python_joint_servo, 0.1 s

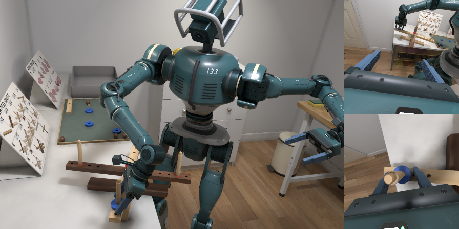R joints 81 5 -103 68 -119 88 122, 558 -63 118, 30 -39 -87, -80 -61 -1, 63. L joints 89 136 -101 113 -24 77 -97, 209 426 302, 49 -79 -37, -85 -53 0, 110. Torso joints 462. Base. Camera 1141 329 796, -83 -34 -44, -42 90 10
right.servo_j([1.411, 0.083, -1.796, 1.192, -2.085, 1.544, 2.128])
right.gripper.move(0.063)
left.servo_j([1.553, 2.367, -1.757, 1.974, -0.422, 1.347, -1.685])
left.gripper.move(0.110)
torso.move(0.462)
base.move(0.000, 0.000, 0.000)

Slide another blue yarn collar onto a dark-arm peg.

right.gripper.move(0.065)
